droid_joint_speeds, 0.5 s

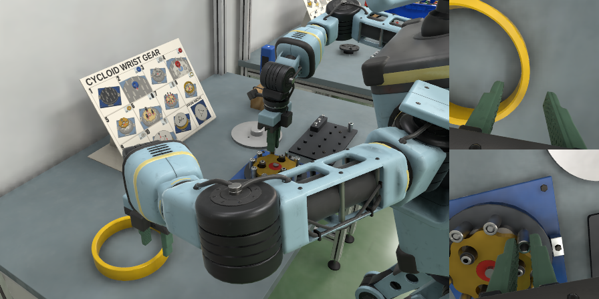R joints 117 17 -108 104 -88 73 -95, 427 -34 73, 0 0 -100, 0 -100 0, 15. L joints 120 70 -113 101 -90 75 -60, 459 431 67, 0 0 -100, -100 0 0, 47. Torso joints 456. Base. Camera 12 855 688, 46 -70 -54, -84 -54 0

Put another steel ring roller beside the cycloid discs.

[-0.03, -0.01, -0.02, -0.01, -0.04, -0.02, 0.01, 1.00, 0.00, 0.00, 0.00, 0.00, 0.00, 0.00, 0.00, 0.57, 0.000, 0.000, 0.000, 0.000]
